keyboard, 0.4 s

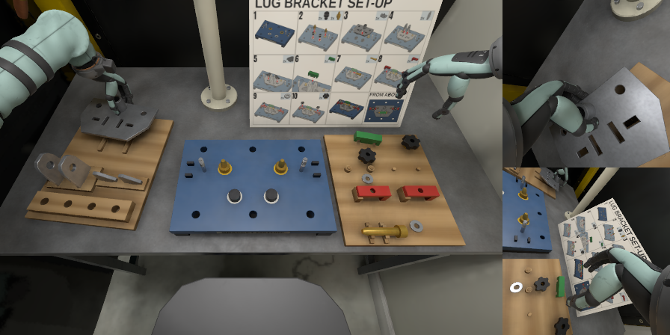R 315 315 322, 1 100 0, -64 1 76, 60, tips 13 3 104, 18 76 105, 3 76 105. L -347 459 444, -4 88 -48, -9 -48 -87, 26, tips 12 -22 102, 21 -63 105, 5 -58 104. Base. Head 0 50. Camera 510, 0 87 50, 100 0 0

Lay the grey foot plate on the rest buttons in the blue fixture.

R> x1 L> r1 x15 index 0 1 0
